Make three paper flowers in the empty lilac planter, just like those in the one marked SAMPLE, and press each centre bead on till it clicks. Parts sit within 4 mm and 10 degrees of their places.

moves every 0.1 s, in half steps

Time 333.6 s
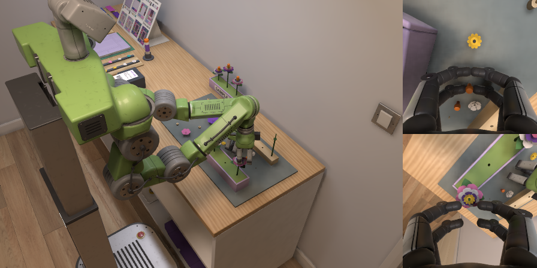C544 R542751482511599500516498599025t519480631i518520630m482520630r482480631e477721446 L540792531501600501551499586000t518508630i518495630m482487630r482513630e463720521

R510470480 L496478499
R522476459 L498470499
R531488436 L500460500
R541498416 L500454500
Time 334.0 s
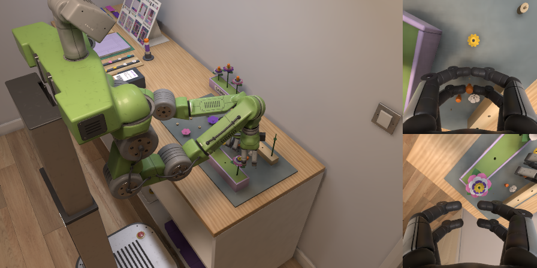C544 R547747474511599500516498599025t519480631i518520630m482520630r482480631e479717444 L540787531501600501551499586000t518508630i518495630m482487630r482513630e463719520

R545500407499500502500 L500450500
R549508402499502502500 L500446500
R547516401499502502500 L496446499
R546522403498502503500 L495446496
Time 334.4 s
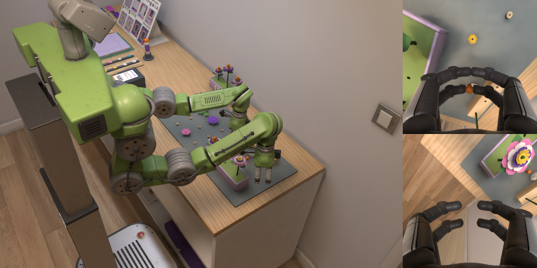C544 R557749454509600501517498599025t519480631i518520630m482520630r482480631e484717438 L541776531501600501551499586000t518508630i518495630m482487630r482513630e463716521

R542520405498502503500 L495448494499500502500
R541518406 L495448494
R541516406499502502500 L495448494
R542518405499502502500 L495446494
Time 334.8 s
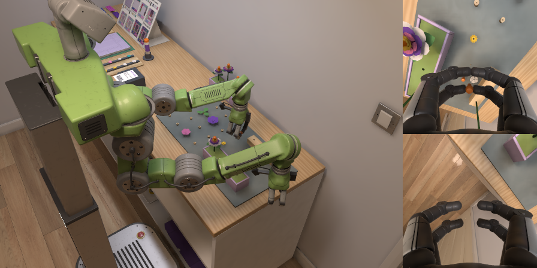C544 R566753435506600500518499598025t519480631i518520630m482520630r482480631e492717432 L540766529501600500551499586000t518508630i518495630m482487630r482513630e463712520

R541520403499502502500 L495444494
R539520409499502502500 L496450495
R536516420496502502500 L496456495
R527512438496502502500 L497466498
